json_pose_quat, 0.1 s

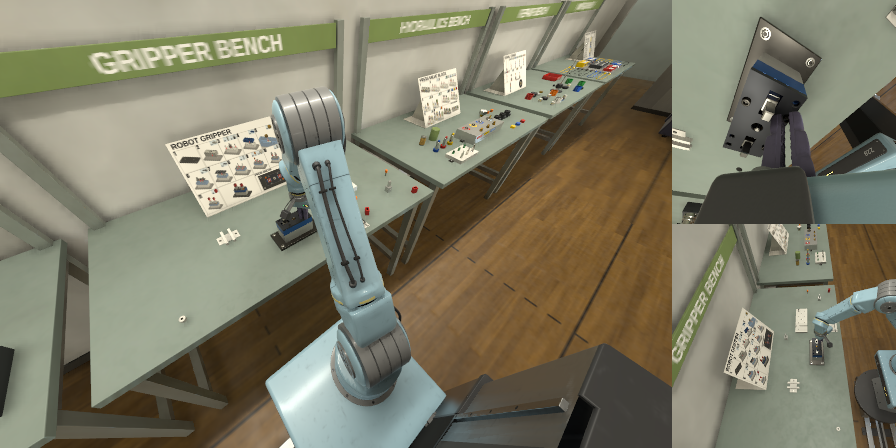R 529 -129 97, 0 0 -100, -76 -65 0, 6. Base. Camera 3 135 666, 54 -42 -73, -62 -78 0
{"arm": {"position": [0.529, -0.129, 0.097], "rotation": [0.000, -0.910, 0.415, 0.001], "gripper": 0.006}, "base": [0.000, 0.000, 0.000]}

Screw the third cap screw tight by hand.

{"arm": {"position": [0.529, -0.127, 0.097], "rotation": [0.001, -0.933, 0.361, 0.001], "gripper": 0.021}}
